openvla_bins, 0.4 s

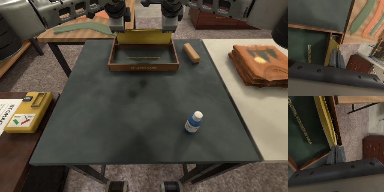R 87 -279 571, 0 4 100, -1 -100 4, 3. L -93 -279 573, 0 4 100, 0 -100 4, 2. Base. Head 0 52. Camera 390, 0 -62 -78

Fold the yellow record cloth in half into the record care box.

128 146 128 122 128 128 0 129 146 128 122 128 128 0 128 128 128 128 128
